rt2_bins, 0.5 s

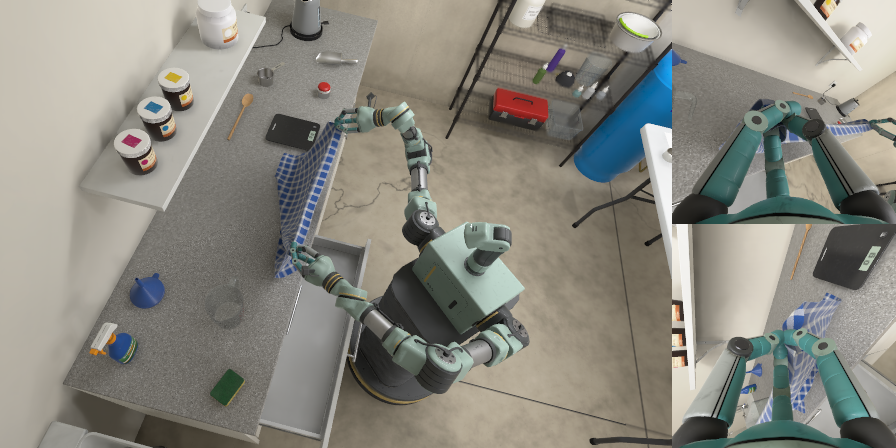R 87 -693 1239, 55 -67 -50, -21 47 -86, 0, tips 0 -6 146, 5 3 147, -8 0 147. L 477 -322 1241, 20 -96 -17, -35 -23 91, 14, tips 0 -9 141, 4 15 142, 19 -8 137. Camera 765 154 2348, -34 -38 -86, -84 53 10

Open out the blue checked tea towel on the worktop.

0 104 144 194 123 117 134 180 128 128 128 128 128 128 128 128 128 107 150 191 116 124 131 173 128 128 128 128 128 128 128 128 128
